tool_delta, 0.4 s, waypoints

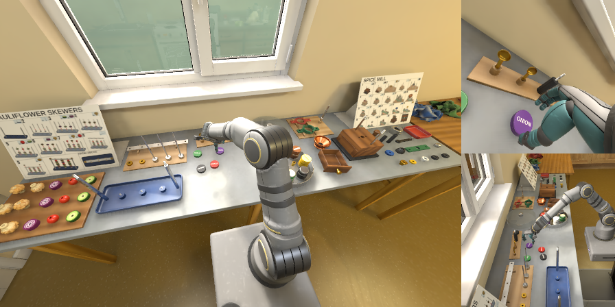R -59 589 566, 0 100 0, 31 0 95, 56, tips 13 5 104, 18 73 105, 3 73 106. Base. Camera 636, 0 75 66, 100 0 0

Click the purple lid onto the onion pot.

R499501534500500500501t500500500i500500500m500500500 B500500500
